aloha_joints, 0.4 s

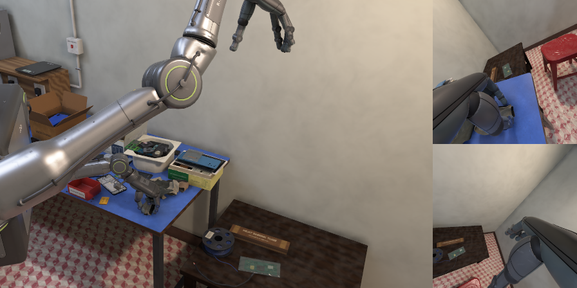R joints 112 5 45 11 -116 27, 739 33 818, 0 0 -100, 100 0 0, 114, tips 18 -13 147, 25 124 148, 5 125 149, -15 125 145, -33 123 122. L joints -5 29 103 39 -60 -18, 499 409 18, 1 1 -100, -94 35 -1, 15, tips 18 -33 148, 17 -82 150, 7 -51 88, -12 -48 78, -26 -46 71. Torso joints 843. Camera 302 -856 1054, 31 82 -48, 94 -32 7
[-0.082, 0.506, 1.796, 0.684, -1.055, -0.309, 0.13, 0.018, -0.033, 0.148, 0.017, -0.082, 0.150, 0.007, -0.051, 0.088, -0.012, -0.048, 0.078, -0.026, -0.046, 0.071, 1.947, 0.095, 0.793, 0.194, -2.023, 0.469, 1.00, 0.018, -0.013, 0.147, 0.025, 0.124, 0.148, 0.005, 0.125, 0.149, -0.015, 0.125, 0.145, -0.033, 0.123, 0.122, 0.843]

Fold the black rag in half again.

[-0.090, 0.521, 1.770, 0.780, -1.016, -0.421, 0.11, 0.018, -0.035, 0.148, 0.018, -0.075, 0.149, 0.007, -0.052, 0.088, -0.012, -0.048, 0.078, -0.025, -0.046, 0.071, 1.948, 0.095, 0.793, 0.194, -2.024, 0.469, 1.00, 0.018, -0.013, 0.147, 0.025, 0.124, 0.148, 0.005, 0.125, 0.149, -0.015, 0.125, 0.145, -0.033, 0.123, 0.122, 0.843]
